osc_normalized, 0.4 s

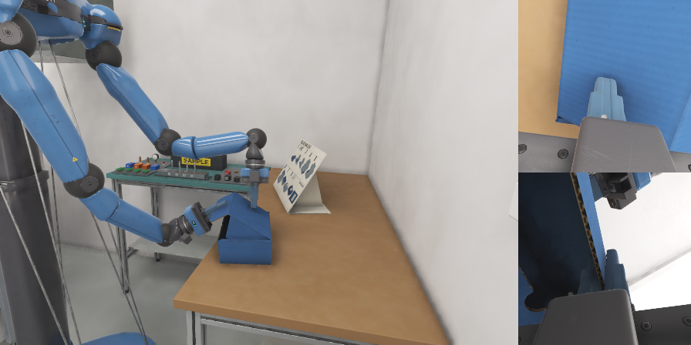R 521 29 141, 88 2 48, -48 -1 88, 6. L 617 79 133, 0 -26 -97, -100 -1 0, 0. Base. Camera 636 -928 507, 0 97 -25, 100 1 3

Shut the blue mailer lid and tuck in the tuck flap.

[-0.001, -0.002, 0.025, -0.003, 0.271, -0.011, 0.20, 0.000, 0.000, 0.000, 0.000, 0.000, 0.000, 0.96, 0.000, 0.000, 0.000]
